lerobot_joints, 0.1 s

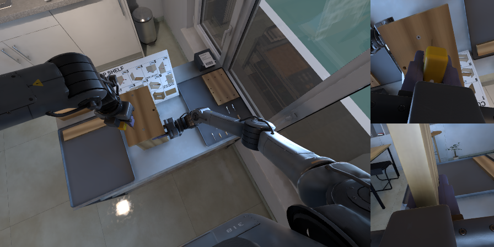R joints 35 15 -69 44 -35 57 10, 461 42 196, 3 100 2, 100 -3 0, 20. L joints 118 17 -125 105 -59 20 -35, 467 93 431, 0 0 -100, 50 87 0, 26. Torso joints 659. Base. Camera 209 -21 964, 30 -13 -94, -40 -92 0
{"right_j1.pos": 34.8, "right_j2.pos": 15.3, "right_j3.pos": -68.8, "right_j4.pos": 44.3, "right_j5.pos": -34.7, "right_j6.pos": 56.5, "right_j7.pos": 10.5, "right_grip.pos": 22, "left_j1.pos": 118.1, "left_j2.pos": 17.4, "left_j3.pos": -124.9, "left_j4.pos": 104.8, "left_j5.pos": -58.7, "left_j6.pos": 19.7, "left_j7.pos": -35.2, "left_grip.pos": 27, "t1.pos": 658.9, "forward.pos": 0.0, "left.pos": 0.0, "turn_left.pos": 0.0}

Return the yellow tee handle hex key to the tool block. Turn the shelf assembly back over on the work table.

{"right_j1.pos": 35.1, "right_j2.pos": 15.3, "right_j3.pos": -69.1, "right_j4.pos": 44.5, "right_j5.pos": -35.0, "right_j6.pos": 56.0, "right_j7.pos": 10.6, "right_grip.pos": 0, "left_j1.pos": 117.9, "left_j2.pos": 19.3, "left_j3.pos": -124.1, "left_j4.pos": 104.9, "left_j5.pos": -60.3, "left_j6.pos": 19.5, "left_j7.pos": -28.4, "left_grip.pos": 0, "t1.pos": 659.0, "forward.pos": 0.1, "left.pos": 0.0, "turn_left.pos": 0.0}
